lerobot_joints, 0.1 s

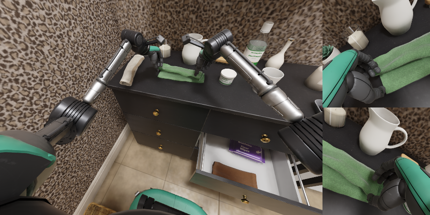R joints 74 5 -55 63 29 -69 51, 689 36 911, 6 19 -98, 100 -2 6, 30, tips 15 24 124, 21 69 125, 4 70 125, -12 70 122, -28 72 109. L joints 56 28 -24 78 39 -71 18, 685 231 906, 6 -18 -98, -100 2 -7, 30, tips 15 -24 124, 21 -69 125, 4 -69 125, -13 -70 122, -28 -72 109. Torso joints 220. Base. Head 18 42. Camera 144 26 1265, 60 23 -77, 31 -95 -5
{"right_j1.pos": 74.0, "right_j2.pos": 5.2, "right_j3.pos": -54.8, "right_j4.pos": 63.0, "right_j5.pos": 29.1, "right_j6.pos": -69.3, "right_j7.pos": 50.9, "right_grip.pos": 31, "right_thumb_x.pos": 14.7, "right_thumb_y.pos": 24.5, "right_thumb_z.pos": 124.3, "right_index_x.pos": 21.2, "right_index_y.pos": 69.4, "right_index_z.pos": 125.2, "right_middle_x.pos": 3.9, "right_middle_y.pos": 69.5, "right_middle_z.pos": 124.9, "right_ring_x.pos": -12.5, "right_ring_y.pos": 70.1, "right_ring_z.pos": 121.6, "right_little_x.pos": -27.7, "right_little_y.pos": 71.9, "right_little_z.pos": 109.1, "left_j1.pos": 56.1, "left_j2.pos": 28.4, "left_j3.pos": -24.3, "left_j4.pos": 77.6, "left_j5.pos": 38.9, "left_j6.pos": -71.4, "left_j7.pos": 17.9, "left_grip.pos": 31, "left_thumb_x.pos": 14.6, "left_thumb_y.pos": -24.4, "left_thumb_z.pos": 124.5, "left_index_x.pos": 21.3, "left_index_y.pos": -69.4, "left_index_z.pos": 125.3, "left_middle_x.pos": 3.8, "left_middle_y.pos": -69.0, "left_middle_z.pos": 125.4, "left_ring_x.pos": -12.6, "left_ring_y.pos": -69.9, "left_ring_z.pos": 121.6, "left_little_x.pos": -27.8, "left_little_y.pos": -71.8, "left_little_z.pos": 109.0, "t1.pos": 220.2, "forward.pos": 0.0, "left.pos": 0.0, "turn_left.pos": 0.0, "pan.pos": 18.0, "tilt.pos": 41.9}

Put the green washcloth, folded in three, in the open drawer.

{"right_j1.pos": 73.3, "right_j2.pos": 4.9, "right_j3.pos": -55.7, "right_j4.pos": 63.8, "right_j5.pos": 25.6, "right_j6.pos": -69.3, "right_j7.pos": 55.0, "right_grip.pos": 34, "right_thumb_x.pos": 14.7, "right_thumb_y.pos": 22.6, "right_thumb_z.pos": 124.3, "right_index_x.pos": 21.2, "right_index_y.pos": 71.2, "right_index_z.pos": 125.1, "right_middle_x.pos": 3.9, "right_middle_y.pos": 70.9, "right_middle_z.pos": 124.9, "right_ring_x.pos": -12.5, "right_ring_y.pos": 71.9, "right_ring_z.pos": 121.6, "right_little_x.pos": -27.7, "right_little_y.pos": 73.7, "right_little_z.pos": 109.1, "left_j1.pos": 58.9, "left_j2.pos": 26.1, "left_j3.pos": -24.9, "left_j4.pos": 71.1, "left_j5.pos": 40.0, "left_j6.pos": -67.6, "left_j7.pos": 12.9, "left_grip.pos": 34, "left_thumb_x.pos": 14.7, "left_thumb_y.pos": -22.9, "left_thumb_z.pos": 124.5, "left_index_x.pos": 21.3, "left_index_y.pos": -70.7, "left_index_z.pos": 125.3, "left_middle_x.pos": 3.8, "left_middle_y.pos": -71.0, "left_middle_z.pos": 125.4, "left_ring_x.pos": -12.6, "left_ring_y.pos": -71.2, "left_ring_z.pos": 121.5, "left_little_x.pos": -27.8, "left_little_y.pos": -73.6, "left_little_z.pos": 109.0, "t1.pos": 220.2, "forward.pos": 0.0, "left.pos": 0.1, "turn_left.pos": 0.0, "pan.pos": 18.0, "tilt.pos": 42.0}
